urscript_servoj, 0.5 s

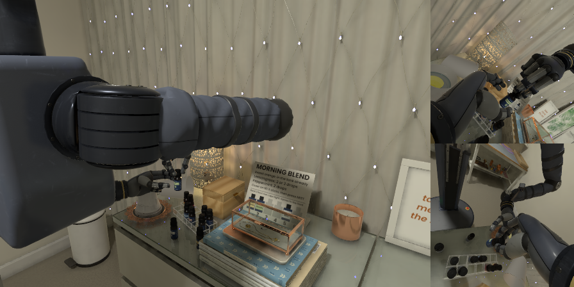R joints 84 16 -91 83 120 -75 -76, 447 39 213, 0 0 -100, -72 69 0, 13, tips 15 31 124, 24 57 125, 6 60 126, -10 43 56, -22 42 51. L joints 49 50 -111 119 112 64 28, 434 67 173, 44 -90 -2, -90 -44 -1, 50, tips 15 -14 124, 24 -79 126, 7 -79 126, -10 -40 65, -21 -39 59. Torso joints 752. Base. Camera -145 -527 545, 78 55 -28, 57 -82 -1
servoj([1.4581, 0.2839, -1.5909, 1.4415, 2.0924, -1.3042, -1.3194]) # right
rq_move(221) # right
set_thumb([0.015, 0.031, 0.124]) # right
set_index([0.024, 0.057, 0.125]) # right
set_middle([0.006, 0.060, 0.126]) # right
set_ring([-0.010, 0.043, 0.056]) # right
set_little([-0.022, 0.042, 0.051]) # right
servoj([0.8544, 0.8802, -1.9412, 2.0853, 1.9622, 1.1143, 0.4866]) # left
rq_move(122) # left
set_thumb([0.015, -0.014, 0.124]) # left
set_index([0.024, -0.079, 0.126]) # left
set_middle([0.007, -0.079, 0.126]) # left
set_ring([-0.010, -0.040, 0.065]) # left
set_little([-0.021, -0.039, 0.059]) # left
set_torso([0.752])
set_base([0.000, 0.000, 0.0000])

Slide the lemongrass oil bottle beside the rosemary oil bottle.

servoj([1.4064, 0.2377, -1.6050, 1.3275, 2.0467, -1.2115, -1.2610]) # right
rq_move(254) # right
set_thumb([0.016, 0.044, 0.121]) # right
set_index([0.023, 0.051, 0.123]) # right
set_middle([0.006, 0.052, 0.123]) # right
set_ring([-0.011, 0.044, 0.055]) # right
set_little([-0.021, 0.042, 0.051]) # right
servoj([0.8573, 1.1384, -1.9979, 2.2058, 1.8174, 1.0575, 0.5907]) # left
set_little([-0.021, -0.039, 0.060]) # left
set_base([0.000, 0.000, 0.0004])
